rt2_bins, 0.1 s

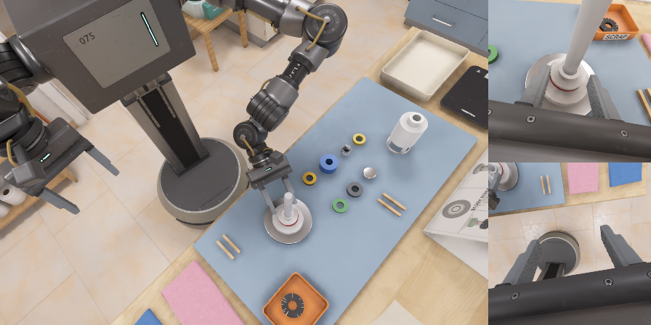R 486 -198 402, 25 7 -96, 26 -97 0, 80. L 631 112 92, 83 -15 -54, -17 -98 1, 50. Base. Camera 831 -43 840, -44 17 -88, 57 81 -12

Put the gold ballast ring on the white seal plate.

0 128 128 128 128 128 128 69 123 134 129 128 128 130 139 128 128 128
